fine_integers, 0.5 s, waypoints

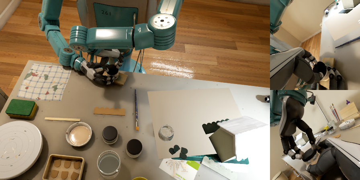R 384 10 791, -25 95 -21, 96 27 7, 47, tips 15 16 124, 22 78 126, 4 79 125. L 384 13 829, -2 1 -100, 56 -83 -2, 38, tips 17 -23 123, 20 -75 125, 3 -76 125. Camera 926 113 1485, -55 1 -83, -9 99 8
38431,991,79102,-11004,-15411,-9791,4701,1542,1646,12418,2154,7772,12555,398,7924,12549,38433,1262,82939,-29897,-9094,188,3755,1746,-2280,12338,2040,-7472,12478,297,-7598,12456

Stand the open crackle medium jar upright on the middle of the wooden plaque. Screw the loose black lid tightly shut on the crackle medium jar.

38026,1140,79113,-10944,-15417,-9741,3240,1600,4345,11775,2019,5934,12201,392,6769,12300,38922,1230,81325,-30450,-6957,224,2236,1764,-4565,11675,2054,-5881,12125,444,-6647,12258
